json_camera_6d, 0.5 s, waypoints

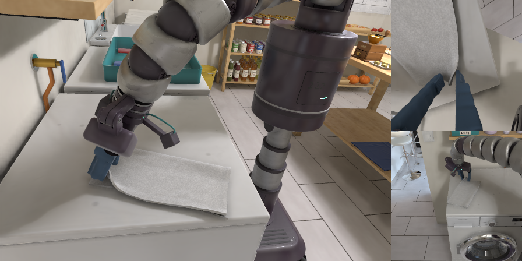R -203 85 542, -49 70 51, -21 48 -85, 37. Camera 411, 10 -85 -52
{"arm": {"position": [-0.203, 0.085, 0.542], "rotation": [0.846, 0.525, 0.090, -0.205, 0.477, -0.854], "gripper": 0.037}}

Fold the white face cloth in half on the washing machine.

{"arm": {"position": [-0.136, 0.070, 0.463], "rotation": [0.849, 0.521, 0.086, -0.195, 0.461, -0.866], "gripper": 0.053}}
